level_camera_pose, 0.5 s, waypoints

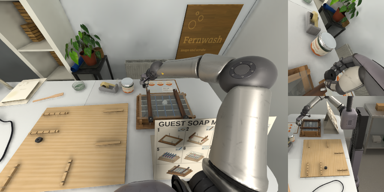R 6 428 470, 0 100 0, -47 0 88, 19, tips 13 23 104, 20 56 105, 5 53 105, -9 36 47. Base. Head -6 49. Camera 561, 0 75 66, 100 0 0
R501607367500600500453500588019t500500500i500500500m500500500r500500500 B500500500 E500500

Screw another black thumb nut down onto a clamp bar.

R504609368500600500453500588004t501513496i499494498m500495497
